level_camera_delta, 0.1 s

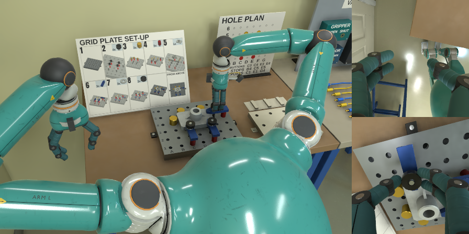R 172 697 894, 1 100 -1, 8 -1 -100, 27, tips 0 -23 145, 12 19 146, -12 25 147. L -244 599 560, 0 100 0, 92 0 40, 54, tips 0 36 145, 12 -34 146, -12 -35 146. Base. Camera 787, 2 65 76, 100 -3 0

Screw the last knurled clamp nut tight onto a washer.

R497498500500500500517t500486501i500515500m500511500 L499500500500500500501t500501500i500500500m500499500 B500500500
